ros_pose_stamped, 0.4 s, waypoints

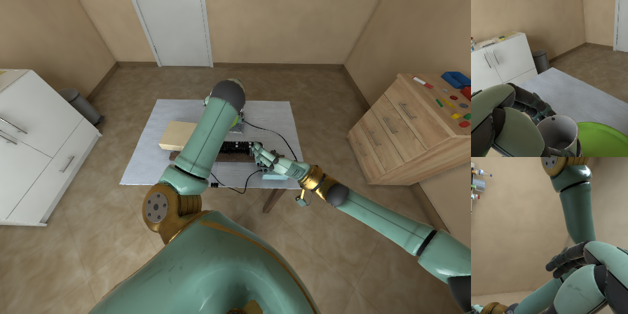R 330 176 1026, 25 93 -28, -68 37 63, 64, tips 12 1 105, 18 77 105, 3 78 106. L 430 527 906, 44 29 -85, 52 -85 -2, 40, tips 13 -13 105, 18 -65 106, 4 -66 105. Camera 105 53 1381, 36 39 -85, 73 -69 0
right_pose: {position: {x: 0.3299, y: 0.1759, z: 1.0261}, orientation: {x: -0.231, y: 0.765, z: 0.510, w: 0.318}}
right_gripper: {position: 0.0638}
right_thumb: {thumb_x: 0.0123, thumb_y: 0.0010, thumb_z: 0.1049}
right_index: {index_x: 0.0177, index_y: 0.0770, index_z: 0.1053}
right_middle: {middle_x: 0.0029, middle_y: 0.0778, middle_z: 0.1056}
left_pose: {position: {x: 0.4302, y: 0.5265, z: 0.9063}, orientation: {x: -0.927, y: -0.259, z: -0.259, w: 0.086}}
left_gripper: {position: 0.0401}
left_thumb: {thumb_x: 0.0127, thumb_y: -0.0128, thumb_z: 0.1049}
left_index: {index_x: 0.0180, index_y: -0.0652, index_z: 0.1056}
left_middle: {middle_x: 0.0036, middle_y: -0.0659, middle_z: 0.1052}

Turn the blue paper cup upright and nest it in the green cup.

right_pose: {position: {x: 0.3300, y: 0.1764, z: 1.0259}, orientation: {x: -0.232, y: 0.765, z: 0.510, w: 0.318}}
right_gripper: {position: 0.0635}
right_thumb: {thumb_x: 0.0124, thumb_y: 0.0003, thumb_z: 0.1049}
right_index: {index_x: 0.0177, index_y: 0.0768, index_z: 0.1053}
right_middle: {middle_x: 0.0030, middle_y: 0.0776, middle_z: 0.1056}
left_pose: {position: {x: 0.4300, y: 0.5275, z: 0.8951}, orientation: {x: -0.927, y: -0.259, z: -0.259, w: 0.084}}
left_gripper: {position: 0.0395}
left_index: {index_x: 0.0179, index_y: -0.0643, index_z: 0.1050}
left_middle: {middle_x: 0.0036, middle_y: -0.0658, middle_z: 0.1052}
